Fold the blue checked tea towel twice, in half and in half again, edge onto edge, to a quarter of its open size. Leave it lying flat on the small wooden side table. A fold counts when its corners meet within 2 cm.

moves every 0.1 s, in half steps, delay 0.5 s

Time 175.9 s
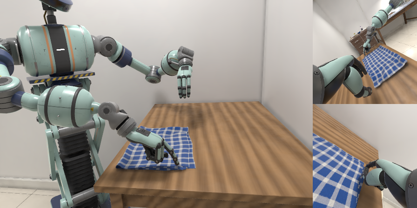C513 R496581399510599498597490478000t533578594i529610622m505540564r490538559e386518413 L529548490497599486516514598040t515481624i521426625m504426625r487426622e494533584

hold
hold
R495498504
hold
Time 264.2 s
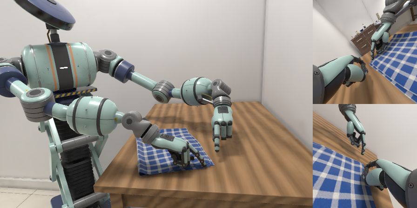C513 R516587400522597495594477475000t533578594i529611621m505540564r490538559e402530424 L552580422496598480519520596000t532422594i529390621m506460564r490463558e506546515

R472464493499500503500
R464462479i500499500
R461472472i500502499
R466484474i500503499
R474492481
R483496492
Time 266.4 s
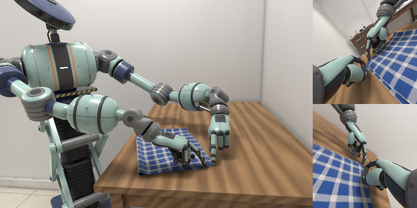C513 R517585400521598494594478475000t533578594i529610621m505540564r490538559e403530425 L547585416495598480519521596000t532422594i529390621m506460564r490463558e503548511

L496506502
L497502503
hold
R491496509 L495500503
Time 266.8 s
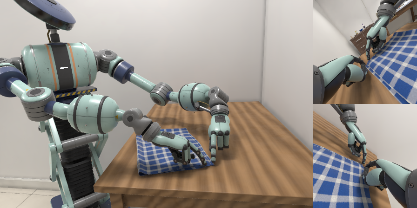C513 R517585400521598494594478475000t533578594i529610621m505540564r490538559e403530425 L547586416495598480519521596000t532422594i529390621m506460564r490463558e503548511

R491498509
L497500503
R490498507 L497500503
hold
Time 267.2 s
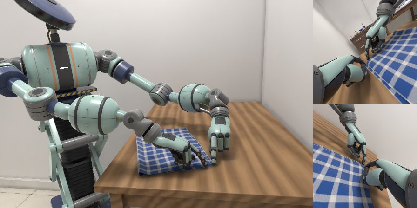C513 R517586399521598494594478475000t533578594i529610621m505540564r490538559e404530426 L547587416495598480519521596000t532422594i529390621m506460564r490463558e503548511

hold
hold
hold
R489496509i500500501 L495500504i500501501
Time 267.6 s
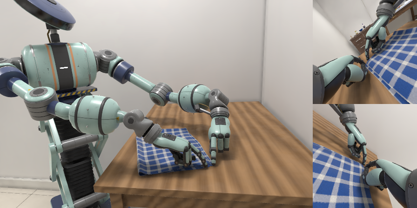C513 R517586399521598494594478475000t533578594i529610621m505540564r490538559e404530426 L547588415495598479519521596000t532422594i529390621m506460564r490463558e503548510

R492496510
L497500503
R493496510
R493498510i500499500
R492496512
Ri500499500 Li500502500
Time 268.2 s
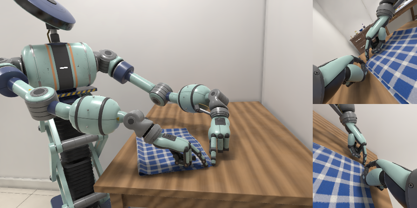C513 R518587399521598494594478475000t533578594i529611621m505540564r490538559e404530427 L547588415495598479519521596000t532422594i529389621m506460564r490463558e503548510

R490496511
hold
Ri501498500
hold
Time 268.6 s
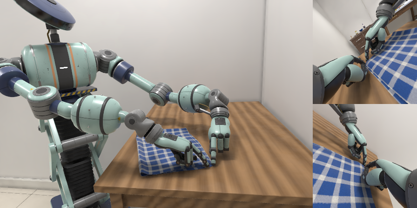C513 R519586399522597494594478475000t533578594i529610622m505540564r490538559e406530428 L547588415495598479519521596000t532422594i529389621m506460564r490463558e503548510

Li499503501
L495500504
hold
Li500503502
hold
R488496508i500499501
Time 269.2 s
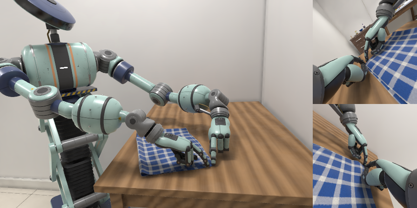C513 R519587400522597494594478475000t533578594i529610621m505540564r490538559e406530429 L547588415495598479519521596000t532422594i529390621m506460564r490463558e503548510

R488498508 L497502503
hold
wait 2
L500482509
L505462515
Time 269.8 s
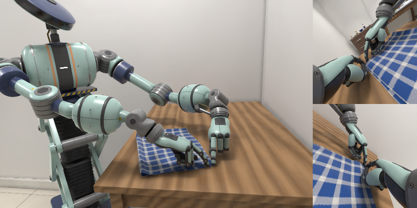C513 R519587400522597494594478475000t533578594i529610621m505540564r490538559e406530429 L547588415495598479519521596000t532422594i529390622m506460564r490463558e503548510

R486498509 L514448526501500497500i500500499
R485494507 L520446539i500498499
R479476503 L523456545
R472454497 L520470544
R456444481498500501500e465480452 L515482537
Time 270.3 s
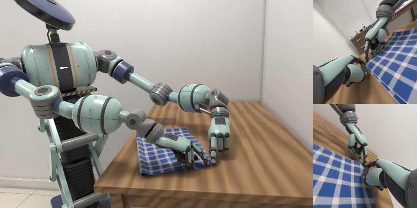C513 R519587400522597494594477475000t533578594i529610621m505540564r490538559e406530429 L547587416495598479519521596000t532422594i529392622m506460564r490463558e503548511

R441446468i500501500e454474444 L512486530
R439462462 L504492518
R444476464
R454488473
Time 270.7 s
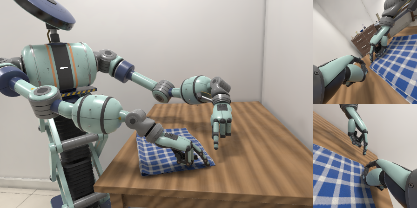C513 R519585400522597494594478475000t533578594i529610622m505540564r490538559e405530428 L552576423496598480519520596000t532422594i529391622m506460564r490463558e507546516

R466492478
R478496490
hold
hold
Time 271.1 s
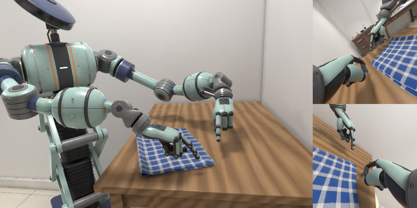C513 R509576392521597493594478475000t533578594i529610622m505540564r490538559e394525414 L555574428496598480519521596000t532422594i529390622m506460564r490463558e508545520

hold
hold
R477492522 L497496508
R458486539498496501500 L498494514
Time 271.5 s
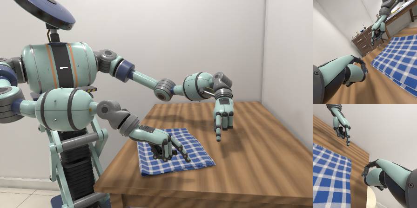C513 R502574387521597494594478475000t533578594i529610622m505540564r490538559e387525409 L555574428496598480519520596000t532422594i529390622m506460564r490463558e508545520

R445484554499492503500 L498492519
R440482565500492504500 L498492521
R436482576498490505500 L500492524
R436484580499488507500e459494482 L499490527
R436486585501486506500 L499492531
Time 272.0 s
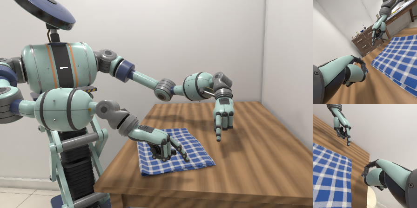C513 R501574388521598494594478475000t533578594i529610622m505540564r490538559e385525408 L555574429496598480519520596000t532422594i529390622m506460564r490463558e508545520

R440488585501486506500 L496492535500498500500
R444490589500484509500 L496492539
R449492594500484509500 L495492542500500500500
R455496598500482509500e502494499 L493492552
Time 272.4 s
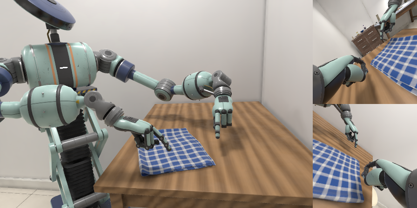C513 R488570401520598493596480481000t533578594i529610622m505540564r490538559e373525401 L555572432496598480519520596000t532422594i529390622m506460564r490463558e509546523

R460500600502480508500 L490494560
R470504602501476511500 L487496572
R478510600501474513500 L483498583
R487512587501472513500 L478500591
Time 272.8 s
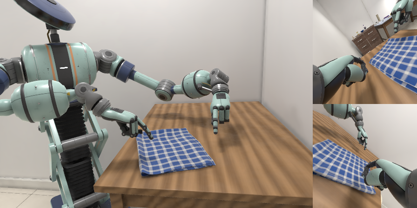C513 R475568419516599495598484491000t533578594i529610622m505540564r490538559e365525398 L555571439496598480518520596000t532422594i529390622m506460564r490463558e509548530

R494514569502474510500 L475502593
R499514545502478508500 L475504584
R500512524501482506500 L479504569
R501508513503486505500e510492502 L484504551
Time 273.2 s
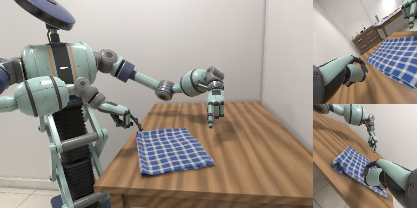C513 R466568439510599496599490506000t533578594i529610622m505540564r490538559e366524398 L553570451497598480519520596000t532422594i529390622m506460564r490463558e509550543

R501504506502490504500e504494500 L487504539
R499500503 L491502524
hold
hold
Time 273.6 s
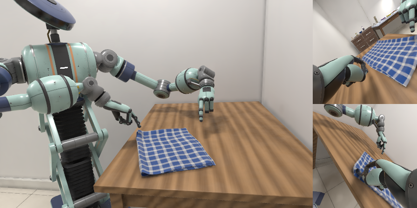C513 R464571454503600498597497524000t533578594i529610622m505540564r490538559e373524401 L548570470497598480519520596000t532422594i529390622m506460564r490463558e505552562

hold
hold
hold
R497500503
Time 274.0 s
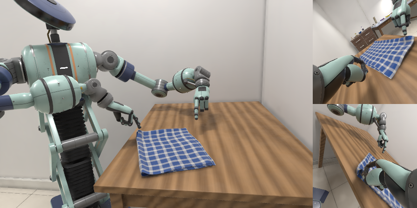C513 R464573456501600499595500532000t533578594i529610622m505540564r490538559e374523401 L546571478497598480518520596000t532422594i529390622m506460564r490463558e502552570

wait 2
R499500503
hold
R498500505
R498510505
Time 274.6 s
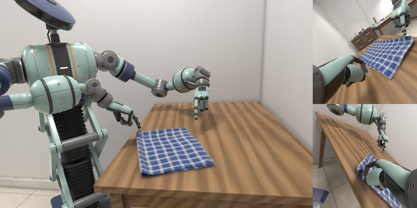C513 R464573456501600499595500532000t533578594i529610622m505540564r490538559e374523401 L546571478496598480519520596000t532422594i529390622m506460564r490463558e503552570

R496522506
R494528505
R492526506
R492522506
R493518508
R494512505
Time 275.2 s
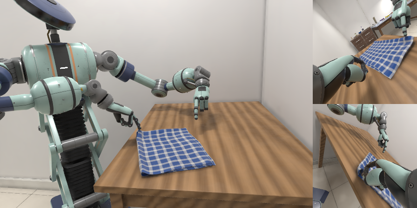C513 R464574456501600499595500532000t533578594i529610622m505540564r490538559e374524401 L546571478496598480519520596000t532422594i529390622m506460564r490463558e503552570

R495508503
hold
R497500503
hold
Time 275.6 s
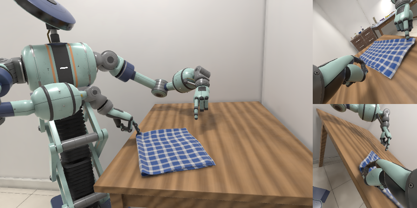C513 R463580457501600499595500532000t533578594i529610622m505540564r490538559e373527402 L546571478496598480519520596000t532422594i529390622m506460564r490463558e503552570

hold
R499500503i500499499
R499502503
hold
R497502503
R499502503
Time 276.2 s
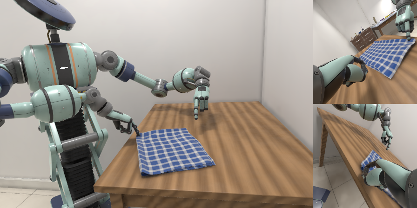C513 R462581457501600499595499532000t533578594i529610622m505540564r490538559e373529402 L546571478496598480519520596000t532422594i529390622m506460564r490463558e503552570

R499504503i500500501
hold
hold
hold
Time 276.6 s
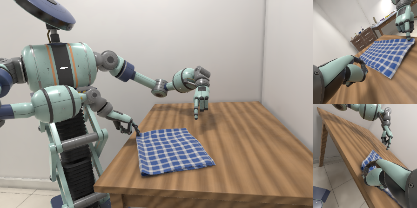C513 R463582457501600499595499532000t533578594i529610621m505540564r490538559e373529402 L546571478496598480519520596000t532422594i529390622m506460564r490463558e503552570

Ri500498501
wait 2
R497476499501500502500i500497501
R496452495
R491442484i500499500
R486450475i500501499
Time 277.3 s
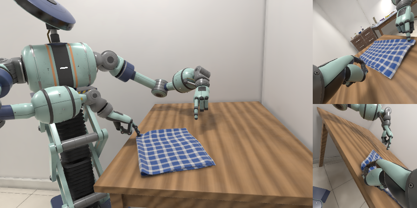C513 R463582457501600500595499532000t533578594i529611621m505540564r490538559e373530402 L546571478496598480519520596000t532422594i529390622m506460564r490463558e503552570

R487462473501498502500
R489478476
R493490485
hold
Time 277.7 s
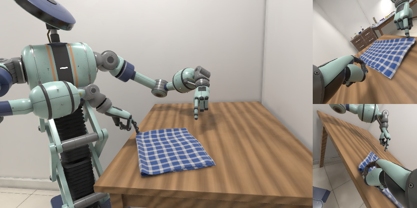C513 R462576456500600500595500532000t533578594i529608622m505540564r490538559e372527401 L546571478496598480519520596000t532422594i529390622m506460564r490463558e503552570

hold
hold
R494478492499506498500 L498480505
R487454477498512496500 L500462509
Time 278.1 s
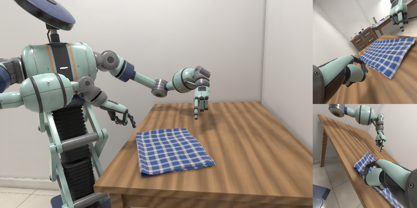C513 R460569450500600500595500532000t533578594i529609621m505540564r490538559e368521399 L546571478496598480519520596000t532422594i529390622m506460564r490463558e503552570

R477442464500516496500 L501452513
R468442451500516496500e450470483 L504452518498500501500
R460446441500516496500e437472483 L508456523
R456454437500516496500e432478485 L510464526
R458466442500514496500e439488491 L508474527
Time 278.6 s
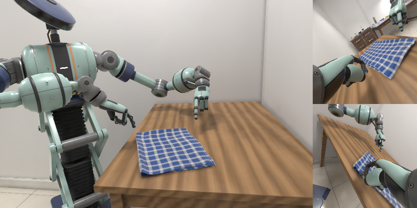C513 R460568449500600500595500531000t533578594i529609621m505540564r490538559e367520398 L546569478496598480519520596000t532422594i529390622m506460564r490463558e503552570

R463474449501510497500e445498495 L506480523
R472482462501506497500 L507486519
R479488472500504500500 L503492516
R488496488
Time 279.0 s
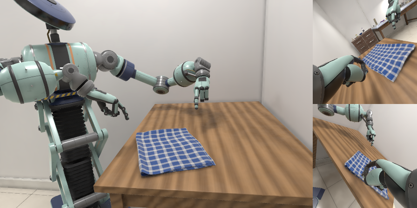C513 R454556438504600500598496519000t533578594i529609621m505540564r490538559e356513394 L547559481496598480519521596000t532422594i529390622m506460564r490463558e505547571

R497496497500502500500
hold
hold
L497498503
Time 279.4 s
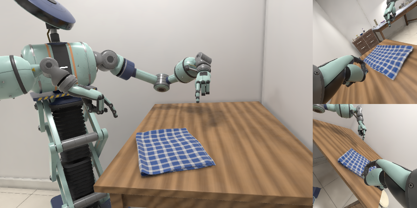C513 R446550427507600500599493511000t533578594i529609621m505540564r490538559e343511393 L549555486496598479519521596000t532422594i529390622m506460564r490463558e506544573

Lt500507508i499500500m500501504r500500501
Lt497528524i496501501m500500523r500503514
Lt491557531i494503502m499474552r499491545
Lt487577520i494504502m499441554r498453561
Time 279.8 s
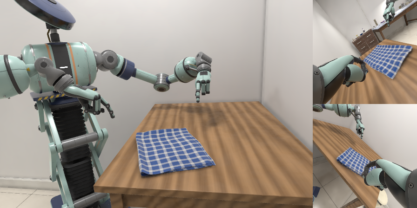C513 R445549424507600500599493510000t533578594i529609621m505540564r490538559e341511392 L549555487496598480519521596000t532422594i529390622m506460564r490463558e506544573

Lt486561507m499443535r498435547
Lt490537497m500463509r499447518
Lt495515497m500481500r500476500
Lt498506498r500486497
hold
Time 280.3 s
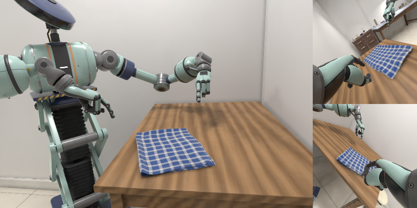C513 R445549424507600500599493510000t533578594i529609621m505540564r490538559e341511392 L549554487496598480519521596024t527461623i524392623m505451605r490463591e506544573

Rt500499501
Rt499490511i498500501m500499506r501499501
Rt496467526i496498502m500504531r500497519
Rt490432530i494495503m499526553r499514550
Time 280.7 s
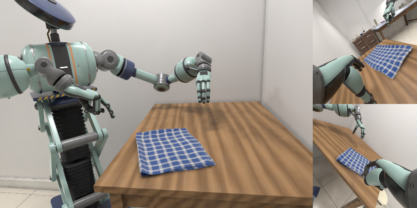C513 R445549425507600500599493510000t533578594i529609621m505540564r490538559e341511392 L549554487496598480519521596096t516510624i521394624m504400626r488402623e506544573

Rt487428519i494496502m499559551r498548560
Rt486443503m499555529r498570540
Rt491469496m500535508r499556512
Rm500518500
